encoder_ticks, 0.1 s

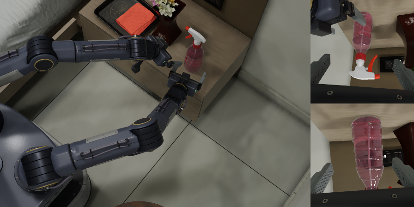R joints 31 72 18 67 -54 -22 1, 755 -294 476, 90 22 -38, -24 97 0, 104. L joints -39 82 -9 34 -32 40 37, 698 -220 619, 64 -19 -74, 28 96 0, 110. Torso joints 190. Camera -88 -715 2217, 34 23 -91, 62 -78 3
2403,2872,2256,2808,1429,1793,2054,104,1599,2984,1947,2430,1687,2498,2470,110,190

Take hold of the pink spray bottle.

2384,2901,2264,2755,1415,1817,2071,104,1599,2984,1947,2429,1687,2499,2470,110,190
